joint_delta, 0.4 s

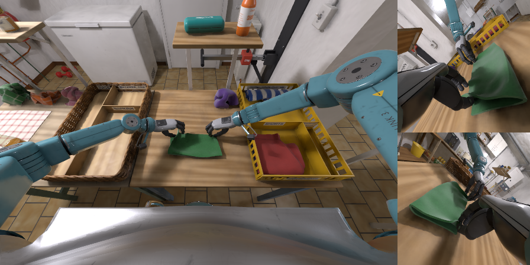R joints 96 20 -148 78 38 29 42, 471 -74 23, 2 24 -97, 9 97 24, 5, tips 16 40 121, 21 58 123, 4 62 124. L joints 51 44 -77 88 113 -24 -65, 476 102 28, 14 -34 -93, -34 87 -37, 28, tips 15 -25 124, 21 -68 125, 4 -68 125. Torso joints 339. Base. Head 0 57. Camera 127 0 582, 54 0 -84, 0 -100 0

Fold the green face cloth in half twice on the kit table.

R492511533499397475578495t500504500i500498500m500497500 L497493509489509482482496t500499500i500502500m500502500
